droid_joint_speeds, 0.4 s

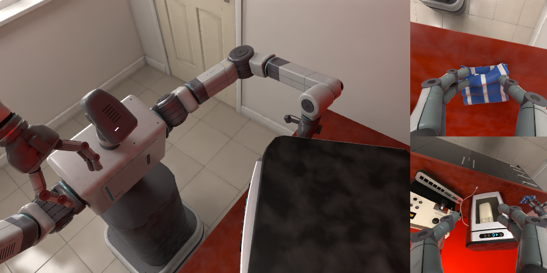R joints 168 45 -64 107 135 -115 -25, 339 -160 1362, 47 17 -87, -34 94 0, 69, tips 0 -44 146, 12 43 146, -12 43 147. L joints 144 76 -114 90 -82 102 110, 553 471 971, 0 0 -100, -13 99 0, 53, tips 0 45 145, 12 -25 146, -12 -25 146. Torso joints 126. Camera 763 -191 1868, -46 42 -78, 75 65 -9

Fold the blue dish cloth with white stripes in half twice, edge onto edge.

[0.00, 0.00, 0.00, 0.00, 0.00, 0.00, 0.00, 0.45, 0.000, 0.000, 0.000, 0.000, 0.000, 0.000, 0.000, 0.000, 0.000, -0.02, 0.01, 0.02, 0.02, -0.01, 0.01, 0.31, 0.57, 0.000, 0.000, 0.000, 0.000, 0.000, 0.000, 0.000, 0.000, 0.000, 0.000]
